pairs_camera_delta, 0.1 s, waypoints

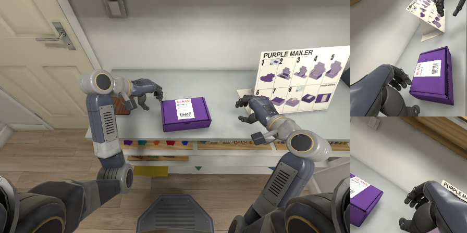R 248 -19 558, -20 10 97, -10 -99 8, 31, tips 15 23 124, 21 70 125, 4 70 126, -13 70 121, -28 72 109. L -89 -56 594, 14 48 87, -73 65 -24, 47, tips 15 -15 124, 21 -78 125, 4 -78 125, -12 -79 122, -28 -80 109. Base. Head 0 55. Camera 1414, 0 -57 -82

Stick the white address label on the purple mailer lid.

R: position x=+0 y=+0 z=+0 rotation rx=+0.1 ry=+0.0 rz=+0.4 grip=+1 thumb thumb_x=+0 thumb_y=-1 thumb_z=+0 index index_x=+0 index_y=-1 index_z=+0 middle middle_x=+0 middle_y=-1 middle_z=+0 ring ring_x=+0 ring_y=+0 ring_z=+0 little little_x=-1 little_y=-1 little_z=+0 | L: position x=-62 y=+21 z=-38 rotation rx=+1.2 ry=-3.2 rz=-12.1 grip=+1 thumb thumb_x=+0 thumb_y=+1 thumb_z=+0 index index_x=+0 index_y=+0 index_z=+0 middle middle_x=+0 middle_y=+0 middle_z=+0 ring ring_x=+0 ring_y=+0 ring_z=+0 little little_x=+0 little_y=+0 little_z=+0 | base forward=+0 left=+0 turn_left=+0.0 | head pan=+0.2 tilt=-0.3
